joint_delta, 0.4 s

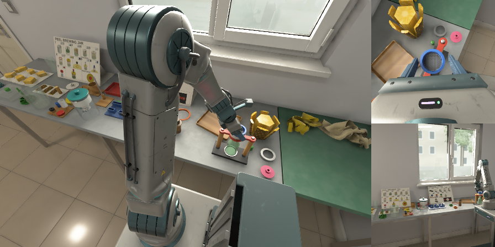R joints 80 15 -25 130 -57 23 -80, -135 -410 193, -50 -26 -83, -46 89 0, 78. Torso joints 500. Base. Head -72 49. Camera -52 76 734, 21 -63 -75, -95 -32 0

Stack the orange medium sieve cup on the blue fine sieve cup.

R510422547464634607360500 B500500500
